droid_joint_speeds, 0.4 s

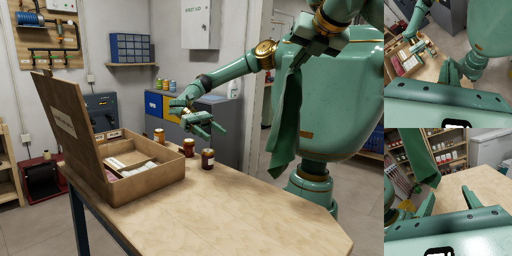R joints 47 55 -58 91 160 -64 -73, 465 -164 178, 7 96 -26, 100 -7 -1, 66. L joints 84 27 -50 90 164 -120 -33, 412 51 413, -40 -63 -66, -62 72 -31, 2. Torso joints 389. Base. Camera 1045 343 438, -65 -70 -30, -73 68 1

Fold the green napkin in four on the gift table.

[0.00, 0.00, 0.00, 0.01, 0.00, 0.01, 0.01, 0.40, -0.10, -0.06, 0.15, 0.03, 0.00, -0.13, 0.12, 1.00, -0.002, 0.000, 0.000, 0.000]
